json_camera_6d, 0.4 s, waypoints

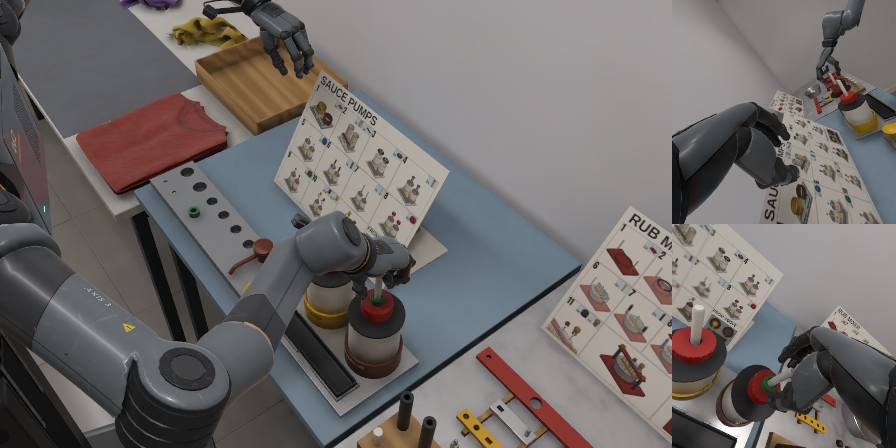R 72 99 1090, 1 67 74, 82 -43 38, 46, tips 17 15 123, 26 78 125, 6 78 124, -13 40 67. L -90 -319 1332, 29 81 52, -71 -19 68, 40, tips 16 -18 124, 26 -75 125, 6 -75 125, -13 -40 67. Base. Camera 1967, 0 -68 -74
{"right": {"position": [0.072, 0.099, 1.090], "rotation": [-0.572, -0.604, 0.555, 0.820, -0.431, 0.376], "gripper": 0.046, "thumb": [0.017, 0.015, 0.123], "index": [0.026, 0.078, 0.125], "middle": [0.006, 0.078, 0.124], "ring": [-0.013, 0.040, 0.067]}, "left": {"position": [-0.090, -0.319, 1.332], "rotation": [-0.644, 0.562, -0.519, -0.710, -0.185, 0.679], "gripper": 0.040, "thumb": [0.016, -0.018, 0.124], "index": [0.026, -0.075, 0.125], "middle": [0.006, -0.075, 0.125], "ring": [-0.013, -0.040, 0.067]}, "base": [0.000, 0.000, 0.000]}

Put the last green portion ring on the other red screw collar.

{"right": {"position": [0.072, 0.059, 1.045], "rotation": [-0.572, -0.604, 0.555, 0.820, -0.430, 0.377], "gripper": 0.046, "thumb": [0.017, 0.015, 0.123], "index": [0.026, 0.078, 0.125], "middle": [0.006, 0.078, 0.124], "ring": [-0.013, 0.040, 0.066]}, "left": {"position": [-0.090, -0.319, 1.332], "rotation": [-0.645, 0.560, -0.520, -0.710, -0.186, 0.680], "gripper": 0.040, "thumb": [0.016, -0.018, 0.124], "index": [0.026, -0.075, 0.125], "middle": [0.006, -0.075, 0.125], "ring": [-0.013, -0.040, 0.067]}, "base": [0.000, 0.000, 0.000]}
